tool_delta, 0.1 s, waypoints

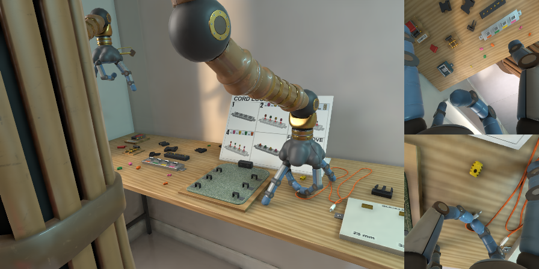R 279 415 720, 0 100 0, 40 0 -92, 1, tips 0 -10 161, 138 0 164, 0 11 161, -134 0 167. L -400 75 1119, 0 100 0, 93 0 -36, 195, tips 0 110 179, 144 0 159, 0 -110 179, 26 0 114. Base. Camera 419, -2 27 96, 100 8 0

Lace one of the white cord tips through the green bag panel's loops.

R500500486500499500499t500501498i486500510m500497498r512500507 L500500500500500500500t500500500i502500499r500500501 B500500500
